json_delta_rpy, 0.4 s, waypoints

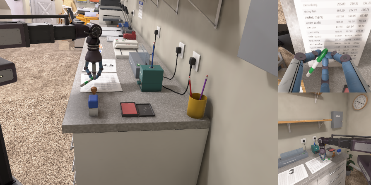R 237 576 962, 0 0 -100, 96 28 0, 10, tips 0 -18 147, 7 7 144, -8 7 143. Camera 1087 -228 1409, -51 75 -41, 81 59 6

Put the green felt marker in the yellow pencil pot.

{"arm": {"position": {"x": 76.6, "y": 24.7, "z": 25.2}, "rotation": {"roll": 18.9, "pitch": 17.9, "yaw": 0.5}, "grip": 0.00, "thumb": {"thumb_x": 0.0, "thumb_y": 9.7, "thumb_z": -3.9}, "index": {"index_x": -5.2, "index_y": -6.3, "index_z": -3.5}, "middle": {"middle_x": 4.2, "middle_y": -4.9, "middle_z": -3.0}}}
